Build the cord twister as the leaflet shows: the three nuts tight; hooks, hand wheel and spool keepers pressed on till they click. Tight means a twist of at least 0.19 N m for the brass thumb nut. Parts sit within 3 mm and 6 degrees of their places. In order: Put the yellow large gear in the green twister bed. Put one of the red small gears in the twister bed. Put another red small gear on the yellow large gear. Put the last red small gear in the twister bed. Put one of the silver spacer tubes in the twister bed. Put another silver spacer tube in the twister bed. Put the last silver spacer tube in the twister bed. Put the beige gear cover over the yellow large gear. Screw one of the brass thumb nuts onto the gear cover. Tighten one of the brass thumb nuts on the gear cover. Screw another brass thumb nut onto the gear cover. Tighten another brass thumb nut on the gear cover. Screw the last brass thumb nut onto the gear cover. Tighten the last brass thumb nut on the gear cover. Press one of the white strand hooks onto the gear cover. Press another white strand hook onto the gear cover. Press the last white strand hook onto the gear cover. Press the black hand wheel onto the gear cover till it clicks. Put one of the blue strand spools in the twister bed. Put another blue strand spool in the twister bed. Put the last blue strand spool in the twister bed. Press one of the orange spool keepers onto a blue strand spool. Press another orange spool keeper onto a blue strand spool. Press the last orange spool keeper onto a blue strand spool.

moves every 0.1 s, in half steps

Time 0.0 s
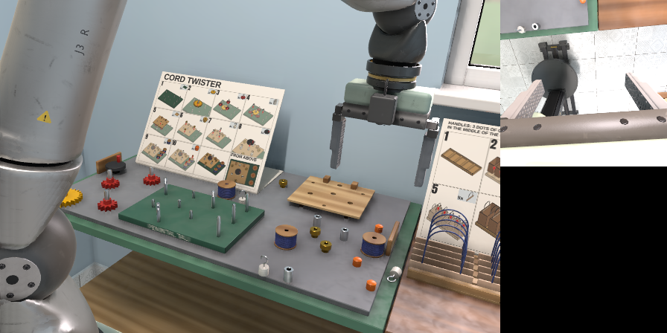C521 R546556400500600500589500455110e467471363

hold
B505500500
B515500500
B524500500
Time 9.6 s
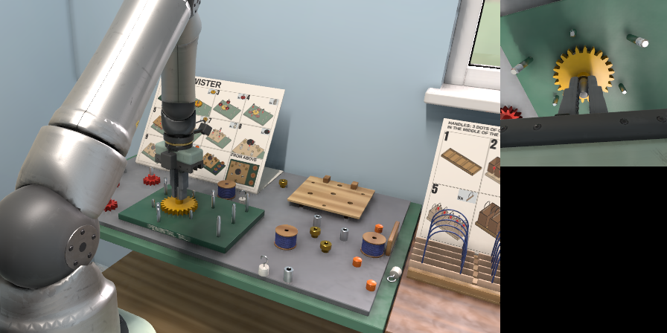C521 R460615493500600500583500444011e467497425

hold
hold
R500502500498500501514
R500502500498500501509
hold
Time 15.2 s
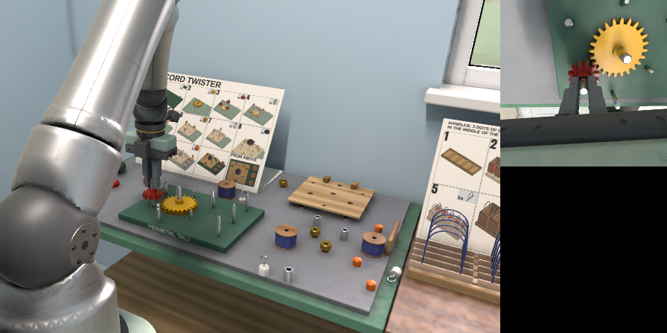C521 R445608492500600500592500462011e461493423

R498514501
R500514500
R502518499
R500524500
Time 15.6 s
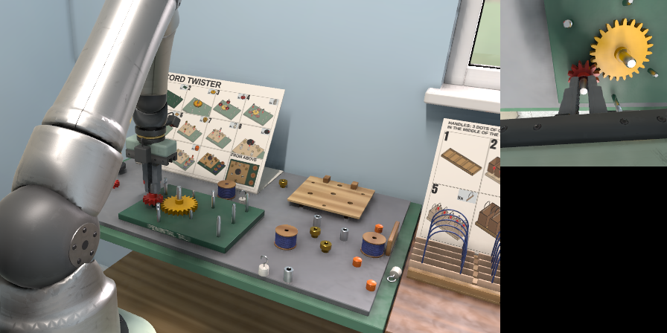C521 R444612492500600500592500462011e461495425

R500522500
R500514500
R500506500
hold
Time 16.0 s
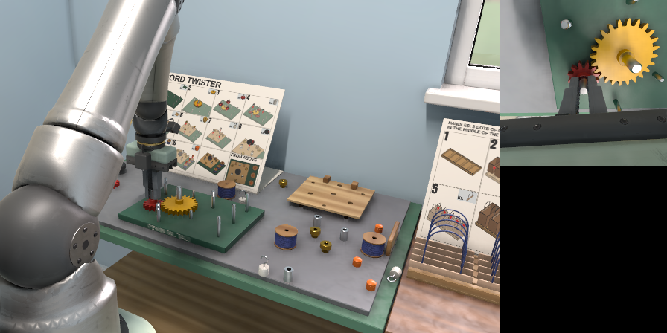C521 R444615492500600500592500462011e461496427

hold
R500502500500500500514
R500502500500500500509
hold
hold
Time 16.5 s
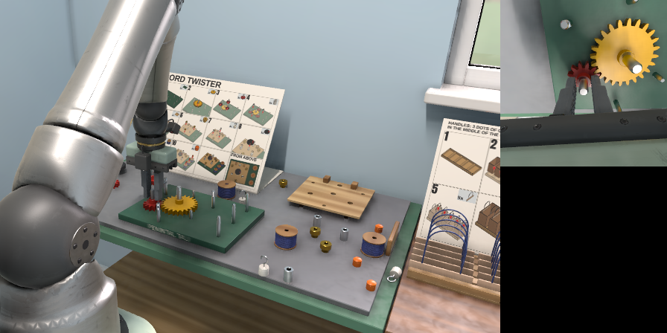C521 R445615492500600500592500462020e461497427

R500488500
R500470500
R492450510
R476438525
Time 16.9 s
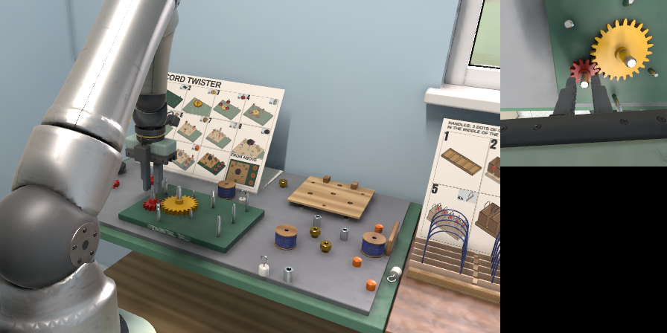C521 R444609493500600500592500462020e461494424

R458450542500502500500
R441476560500504500500
R430496572500504500510
R427502574500504500500
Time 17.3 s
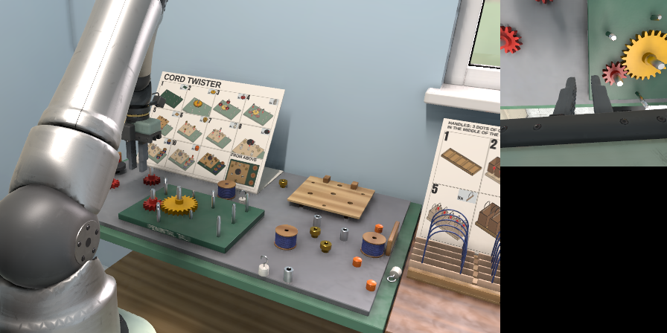C521 R431602506500600500592500460024e454499430

R428502573500504500500e460560552
R428502573500504500500e456566550
R432506571502504499500e450570547
R432516568502504499500
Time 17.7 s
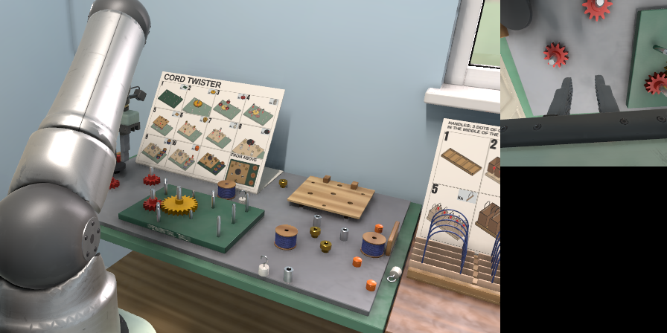C521 R415603522500600500590500457030e443513442

R449526553500504500500
R472534530
R489528512
R498514504503500501500
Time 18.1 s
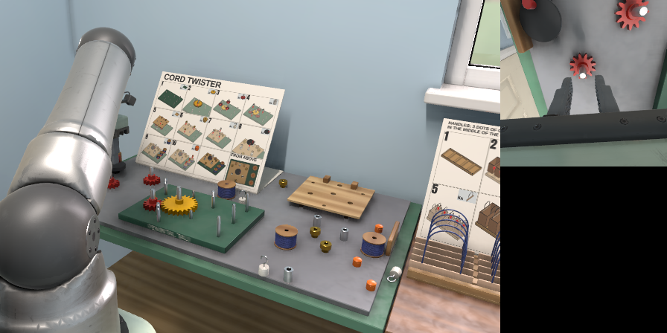C521 R408609529500600499589500455030e436526447

hold
R500498500
hold
hold
